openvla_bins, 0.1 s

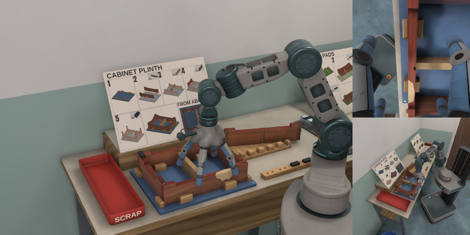R 101 160 1458, 1 90 44, 32 -42 85, 160, tips 0 -93 158, 94 0 158, 0 93 158, -94 0 158. Base. Camera 885, -1 -90 -44

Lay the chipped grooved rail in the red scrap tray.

128 134 131 128 128 128 231 128 128 128 128 128 128 128 128 128 128 128 128 128 128 128
